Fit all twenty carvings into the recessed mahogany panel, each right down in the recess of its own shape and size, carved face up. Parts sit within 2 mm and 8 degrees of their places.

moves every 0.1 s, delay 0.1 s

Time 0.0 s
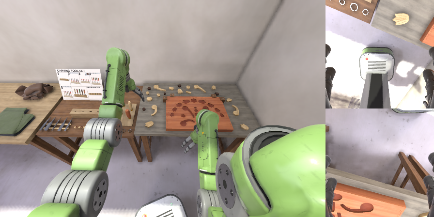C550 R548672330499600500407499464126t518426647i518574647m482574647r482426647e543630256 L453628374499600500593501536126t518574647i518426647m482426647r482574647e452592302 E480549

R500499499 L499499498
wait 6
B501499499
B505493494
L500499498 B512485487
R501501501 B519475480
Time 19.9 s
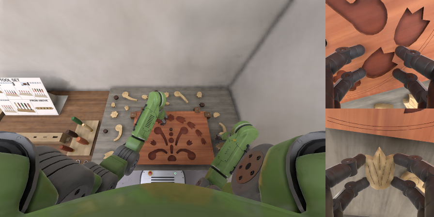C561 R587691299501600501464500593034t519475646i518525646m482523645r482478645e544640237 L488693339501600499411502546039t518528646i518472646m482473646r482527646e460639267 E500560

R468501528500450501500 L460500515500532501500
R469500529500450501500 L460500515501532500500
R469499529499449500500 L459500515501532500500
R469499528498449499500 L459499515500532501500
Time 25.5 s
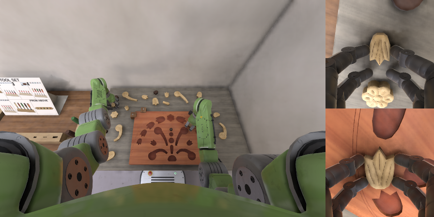C561 R550697332498600501433499426039t519472646i518527646m482525646r482474646e551639254 L404706370498600500595501531024t518520646i518480646m482486644r482515644e431619301 E500560

R501493499t500498500r500498500 L501490497t500484494i500522491m500514494r500486494
R503490500500498500500i500501500m500503500r500496500 L507483494500502500500t500483493i500523491m500510496
R507488503499495500500t500499500m500503500 L515475489500503500500t500483494r500491497
R516489508499489500500i500500501 L528473480499505500500
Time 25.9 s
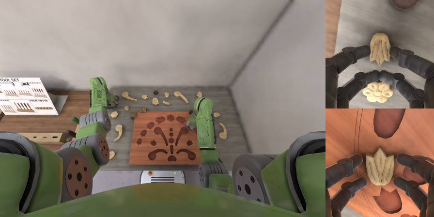C561 R551694333498600501434500425045t519470646i518531646m482528646r482471646e551638255 L406702369498600501596501529022t518519646i518481645m482495641r482506641e433623296 E500560

R527494513499482500500m500502500 L539475471499508500500e523520466
R537497517500475500500 L547482463499510500500e525523459
R544499520500471499500m500501501r500499501 L550489458499511500500
R547499521500469499500 L549496454499511500500
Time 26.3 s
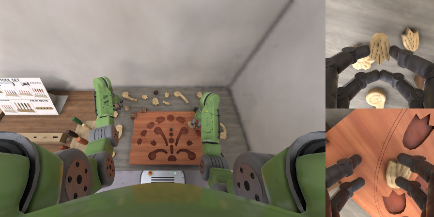C561 R563693339498600499458498409046t519469646i518531647m482531646r482470646e553636264 L422693357498600501598502518022t518518646i518481646m482494641r482506642e444632279 E500560

R548499521501468499500 L546501452498511500500
R549499521501468499500 L543502449497511499500
R549499521501467499500 L540501447495512499500
R546500521501469499500i500501500 L536500445494512500500
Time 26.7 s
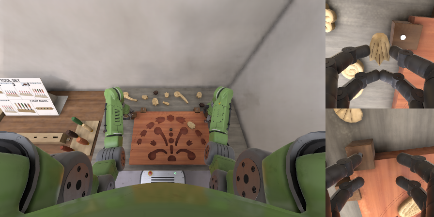C561 R582693349499600498503498400046t519469646i518531647m482531647r482469647e561632277 L441693337498600500600502502022t518518646i518481646m482494641r482506642e450637259 E500560

R540504519501473499500 L533501444494511501500
R531509515501480499500 L531501443494511500500
R520513509501487499500 L528500442494510500500
R509512504501493499500 L521500447494509500500
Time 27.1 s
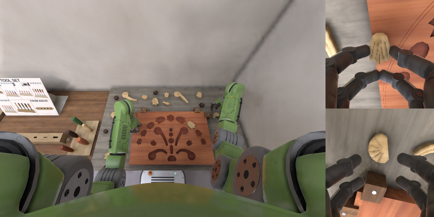C561 R598696356499600498538499407046t519469646i518531647m482531647r482469647e568627286 L455692314496600493599503486022t518518646i518481646m482494641r482506642e451636240 E500560

R502508501 L514502456495507499500
R499504500 L508503470496505499500
L504503483497503500500
R499500499500500500500 L502502493
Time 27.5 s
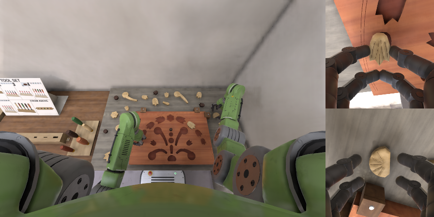C561 R599699357500600499541499409046t519469646i518531647m482531647r482469647e568627287 L461693299495599488597502476022t518518646i518481646m482494641r482506642e449634231 E500560

hold
L500500499499500499500
hold
hold
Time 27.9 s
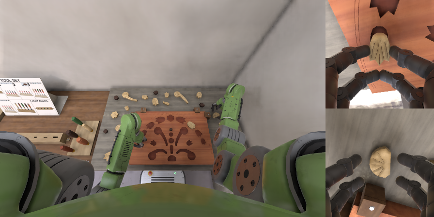C561 R599699357500600499542499409046t519469646i518531647m482531647r482469647e568628287 L461693297495599487597501476022t518518646i518481646m482494641r482506642e449634231 E500560

hold
hold
R499499500
L499501499
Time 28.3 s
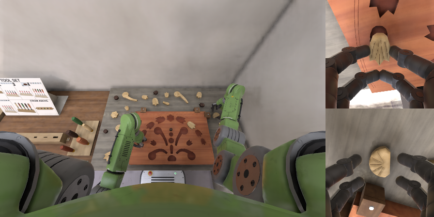C561 R599699357500600499541499409046t519469646i518531647m482531647r482469647e568628287 L462693297495599487597501476022t518518646i518481646m482494641r482506642e449634231 E500560

hold
R499499499 L499500499
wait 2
R499501499 L499507499501500500500
R499504499 L499514500
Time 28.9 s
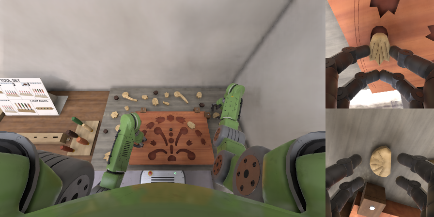C561 R599699357500600499541499409046t519469646i518531647m482531647r482469647e568628287 L461694297495599487597501476022t518518646i518481646m482494641r482506642e449635231 E500560

R499506499500501500500 L500511501
R499507498 L500504502
R499507498501501500500 L500501502
R500506499 L500501502501500500500
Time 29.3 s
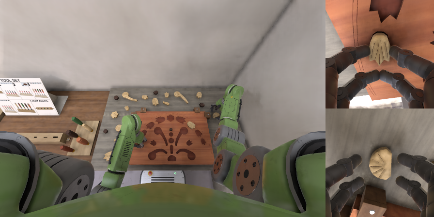C561 R599702357500600499541499409046t519469646i518531647m482531647r482469647e568628287 L461698298495599487597502476022t518518646i518481646m482494641r482506642e449636231 E500560

R500506499 L500502500504501499500
R500505499 L500502498508501498500
R499503499 L499503497509500497500
R499502500 L499503497509500497500
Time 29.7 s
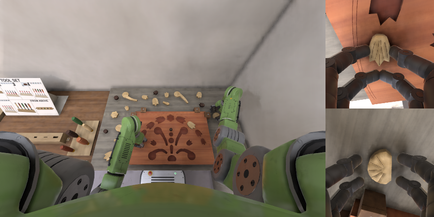C561 R599705357500600499540499408046t519469646i518531647m482531647r482469647e568629288 L461699299497600494597502475022t518518646i518480646m482494641r482506642e448636226 E500560

L499502497507500498500
L499501497504500499500
hold
hold
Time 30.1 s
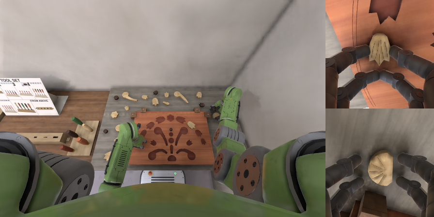C561 R599705357500600499540499408046t519469646i518531647m482531647r482469647e568629288 L461700298499600502597502475022t518518646i518480646m482494641r482506642e447635221 E500560

R500499498t500502500i500497500m500497500r500503500 Lt500487496i500518494m500507497r500493497
R501500498500499499500t500508500i500491500m500491500r500509500 Lt500496499i500506498m500502499r500498499
Rt500512500i500488500m500487500r500513500 Lt500501500i500499500m500499500r500501500
Rt500512500i500488500m500488500r500512500 Lt500501500m500499500r500501500
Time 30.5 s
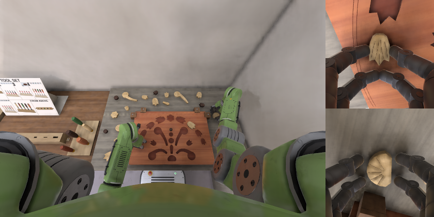C561 R599706357501600499541499409033t519476646i518525647m482524647r482476647e568629287 L461700298499600503597501475024t518519646i518479646m482493642r482507642e447635221 E500560

Rt500503499i500495498m500494498r500505498 L500499499t500502500i500499500m500498500r500502500
R499498500t500507497i500488495m500488495r500512495 L500497499t500502500i500498500m500498500r500502500
R500493499t500513494i500479491m500479491r500521491 L499495500t500506500i500495500m500492501r500508501
R500486499t500516494i500477491m500476490r500525490 L497493501500499500500t500508500i500492500m500485503r500515503
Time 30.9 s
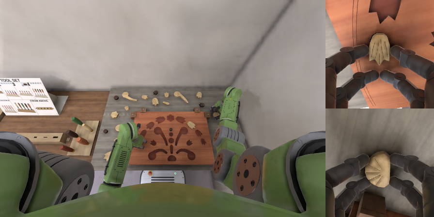C561 R599705357501600499541499409024t519480646i518520646m482520646r482479646e568629287 L461699298499600502597501475030t518522647i518477646m482490642r482510642e447635221 E500560

R497478497 L490492507500496500500t500505500i500495500m500484504r500516504
R492472495500501500500 L482491515500493500500i500498500m500488503r500513503
R481472487499503500500 L470493525500488500500m500493502
R469477478499504501500 L459495533499483500500m500496501r500504501
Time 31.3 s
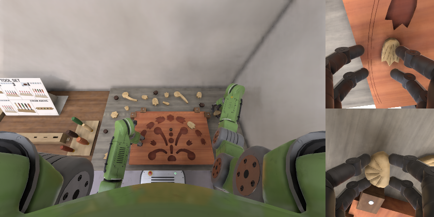C561 R596694355501600500539499408021t519482645i518519645m482519646r482480646e565629283 L454695304499600502599501486040t518528647i518472646m482475646r482526646e451636227 E500560

R455487467499505501500 L450497534499480501500
R446495461499506500500 L444498531500479501500
R443499457499507500500 L441499523500479501500m500499500
R444500456499507501500 L439500516500479501500
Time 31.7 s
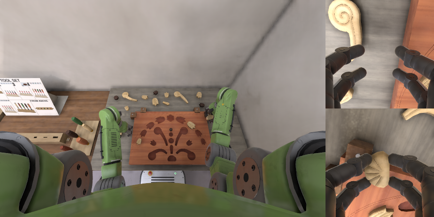C561 R576691339501600500532499405019t519483645i518519645m482519646r482479646e555634264 L432695317499600500599501515040t518528647i518472646m482473647r482527647e452638243 E500560

R445501456499507501500 L439504508500479501500
R446501456499507501500 L442509502501481501500
R447501455499507501500 L452512499501485501500
R448501453499507501500 L464511498500489501500
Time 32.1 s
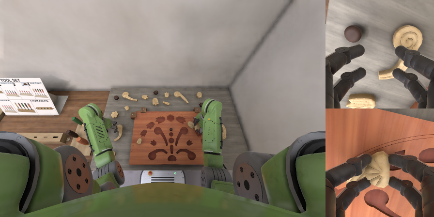C561 R554691321501600499522499402020t520483645i518519645m482519646r482479646e551635244 L409698319500600501591500541040t518528647i518472646m482472647r482527647e448638253 E500560

R449501452498507501500 L479508498500493502500
R451501451496507501500 L491505498
R453500450495507501500 L498502499500499501500
R455499450494507501500
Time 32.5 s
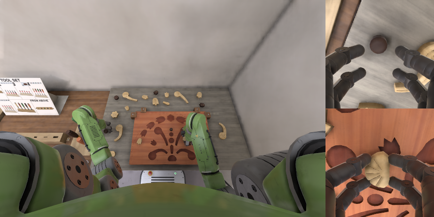C561 R533691301501600496512496401021t520482645i518519645m482519646r482479646e556634230 L403701319499600500588501547040t518528647i518472646m482472647r482527647e446639255 E500560

R459501452494507501500
R464503457494506501500
R471504464494505501500
R479504472495503501500
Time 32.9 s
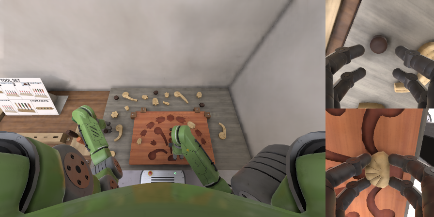C561 R518692284501599489504489401021t520482645i518519645m482519646r482479646e565634229 L403701319499600500588501547040t518528647i518472646m482472647r482527647e446639255 E500560

R487503482496502501500
R493502491
hold
R500501498t498513495i501479492m501477491r501525490
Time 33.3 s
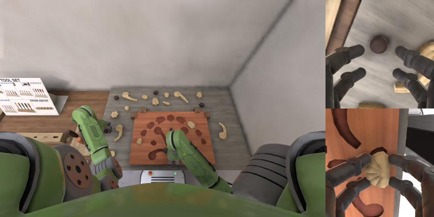C561 R515693279500599485502485401021t520482645i518519645m482519646r482479646e567635230 L403701319499600500588501547040t518528647i518472646m482472647r482527647e446639255 E500560

Ri501479492m501477491r501525490
Ri501479492m501477491r501525490
Ri501479492m501477490r501524490
Ri502479492m501477490r501524490
Ri502479492m502477490r502524490
R501500500i502479492m502477491r502525490 L501499499
Ri502479492m502477491r502525490
R501500499i502479492m502477491r502525490
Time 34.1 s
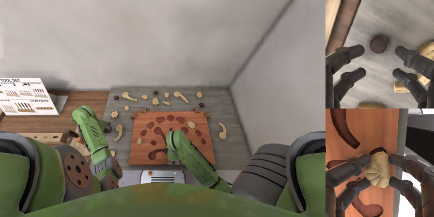C561 R515693279500599485502485401021t520482645i518519646m482519646r482479646e566635230 L403701318499600500588501547040t518528647i518472646m482472647r482527647e446639255 E500560

Ri502479492m502477490r502525490
Ri502479492m502477490r502524490
R500502498500501500500i502479492m502477490r502525490 L501501500
R500505497500502499500i502479491m502477490r502525489 L501504500
R501507497i502479491m502477490r502525489 L501506499500499500500
R501508498501501500500i502479492m502477491r502525490 L500507499
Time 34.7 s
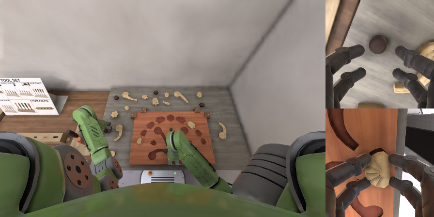C561 R515694278501599485500485401021t520482645i518519646m482519646r482479646e567635230 L403702319499600500588501547040t518528647i518472646m482472647r482527647e446639255 E500560

R501508499i502479492m502477491r502525490 L499507499
R501505501i502479492m502477490r502525490 L500507499
R500502502i502479492m502477490r502525490 L500507499
R500501503i502479492m502477490r502525490 L500506499
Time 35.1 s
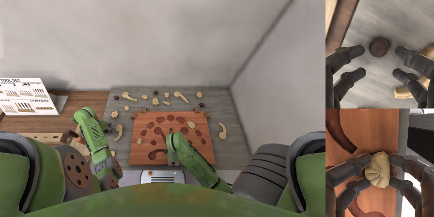C561 R515697278500599486500486401021t520482645i518519646m482519646r482479646e567636229 L403705318499600500588501548040t518528647i518472646m482472647r482527647e446639255 E500560

R500501502502500500500i502479491m502477490r502525489 L500505499
R500501500506500500500i502479492m502477490r502524490 L500503499
R501502499509500500500i502479492m502476490r502524490 L501501499
R501502498510500500500i503479492m502476490r502524490
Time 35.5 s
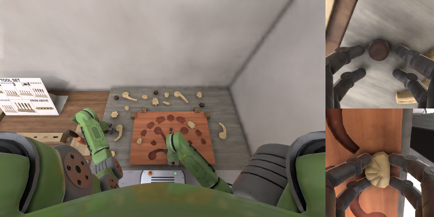C561 R515698279500600491499491400021t520482645i518519646m482520646r482480646e570635229 L403707319499600500588501548040t518528647i518472646m482472647r482527647e446640255 E500560

R501502498508500500500i503479491m503476490r503524490 L501500500
R500502498505500500500i503479492m503476490r503524490
R500501498503500500500i503479492m503476490r503524490
Ri503479492m503477491r503524490
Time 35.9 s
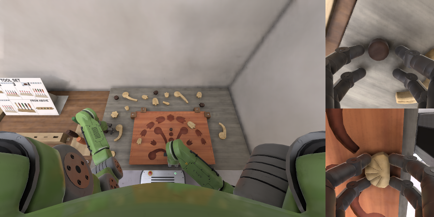C561 R515698278500600500499500400021t520482645i518519646m482519646r482480646e574635228 L403707318499600500588501548040t518528647i518472646m482472647r482527647e446640255 E500560

Ri503479492m503477491r503524490
Ri503479492m503477491r503524490
Ri503479492m503477491r503524490
Rt499507497i502489496m502488496r502513495 Lt500495500i500505500m500505500r500494500
Rt500501500i500499500m500499500r500501500 Lt500489500i500511500m500511500r500489500
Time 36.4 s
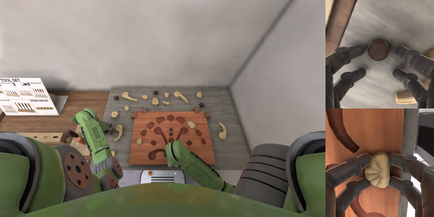C561 R515698278500600501499501400021t520482645i518519646m482519646r482479646e575635228 L403707318499600500588501548038t518527647i518473646m482473647r482527647e446640255 E500560

R500500499t500499500i500501500m500501500r500499500 L500499500500501500500t500489500i500511500m500512500r500489500
Rt500499500i500502500m500502500r500499500 Lt500497499i500504499m500504499r500496499
Rt500498500i500502500m500502500r500499500 Lt500493497i500511496m500510496r500489496
R501499499t500498500i500503500m500503500r500498500 Lt500487494i500521491m500517492r500482492
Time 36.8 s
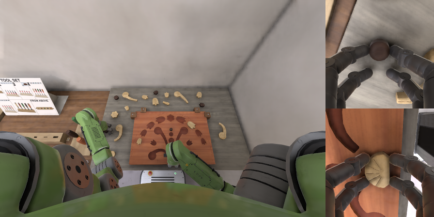C561 R515698278500600501499501400025t520479646i518521646m482521646r482477647e575635228 L403707319499600500588501547024t518520646i518479646m482483645r482516646e446640255 E500560

R501497499t499491500i500509500m500509500r500493499 L501496499t500483493i500524490m500521491r500479490
R501494499t499491500r500493499 L502491499m500514494r500486494
R502491502499502500500m500506500r500495500 L509484499500502500500t500482494i500524491m500510496r500490496
R504489507499506501500m500502501 L520477499500505500500
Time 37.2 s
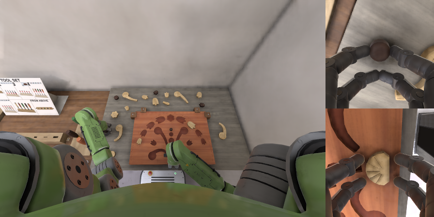C561 R515696278500600501498501400042t519470646i518529646m482529646r482470646e575634228 L404704318498600500589501546022t518518646i518480646m482494641r482505642e446639254 E500560

R510489516499516501500t499500501r500500501 L535475497500510500500t500483493r500490495
R519492527499528500500 L550476496500514500500
R526496538500538500500 L561482495500516499500
R531499545500545500500i500500501 L565490495499518499500
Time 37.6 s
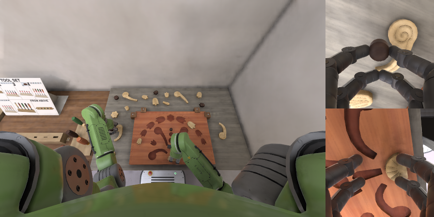C561 R522693289499600499463499407043t518470647i518530646m482530647r482470647e566635225 L423694318498600501596502529022t518518646i518480646m482494642r482505642e452638246 E500560

R534500550500549499500 L566497495499518499500
R536499552500551499500 L566500495500518499500
R537499553500552499500 L566502495500518499500t500484493i500526489m500510495
R538500553500552499500 L565502494499519499500
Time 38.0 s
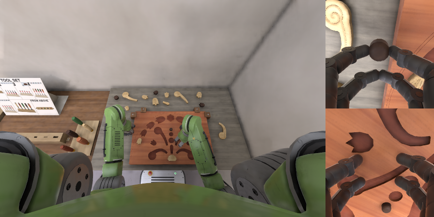C561 R537692311498600499410498456044t518470647i518530647m482530647r482470647e553639236 L450694316497600501600503504022t518518646i518480646m482494642r482505642e452637239 E500560

R538500553500552498500 L566501493498519499500
R537500553501552498500 L568499494497518500500
R536499553501552498500 L568498495496518500500
R535499552501552499500 L568498495495518500500
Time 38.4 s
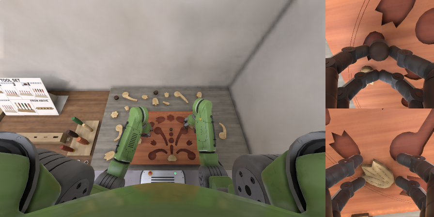C561 R552693333499600500404499529043t518470647i518530647m482530647r482470647e551641257 L478693314495600498597504477022t518518646i518480646m482494642r482505642e451637245 E500560

R533499552501551499500 L565500495494518501500
R532499553501551499500 L563500495494518501500
R533499552501551499500 L556500495495515500500
R535499551501551499500 L546501496496512499500
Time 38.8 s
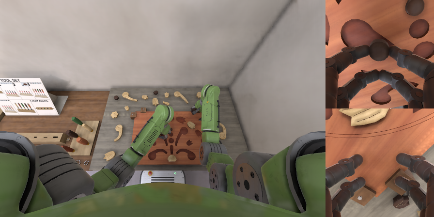C561 R566693354500600500449500586043t518470647i518530647m482530647r482470647e555637279 L503694311491599491588504454022t518518646i518480646m482494642r482505642e460635257 E500560

R534502547501548499500 L531502497497508499500
R530505543502544499500 L517501497498505499500
R523509535502536499500 L506500498
R516511526502526499500 L501499499
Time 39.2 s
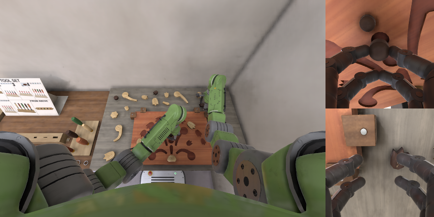C561 R579696372500600500510500600043t518471647i518530647m482530647r482470647e561627298 L512694311491599489584502446022t518518646i518480646m482494642r482505642e465634261 E500560

R509510515502516499500
R503506506501508500500
R500503501
R499500500
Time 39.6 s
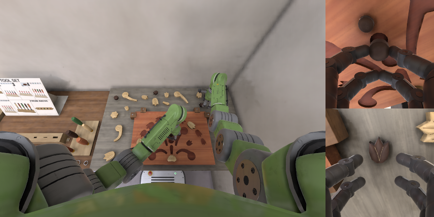C561 R582699376500600500525500597043t518471647i518530647m482530647r482470647e564623303 L512694311491599489584501446022t518518646i518480646m482494642r482505642e465635261 E500560

hold
hold
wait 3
R498498498 L498499498
hold
